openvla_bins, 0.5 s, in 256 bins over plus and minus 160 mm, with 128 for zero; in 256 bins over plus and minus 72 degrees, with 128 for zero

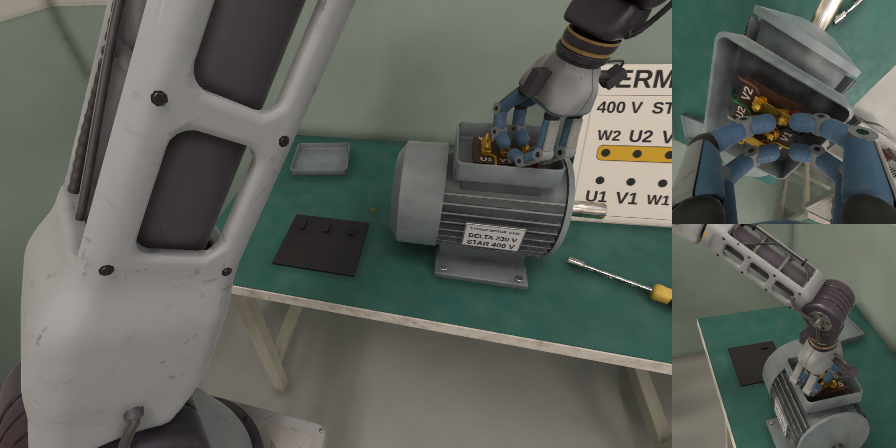R 276 -109 541, -11 62 78, 26 77 -58, 12, tips 18 -15 131, 18 13 130, -18 12 130, -18 -13 130. Base. Camera 535, -7 -73 -68

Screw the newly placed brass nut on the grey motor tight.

130 129 122 125 98 101 23 128 129 128 128 128 128 128 129 129 128 128 129 128 128 128
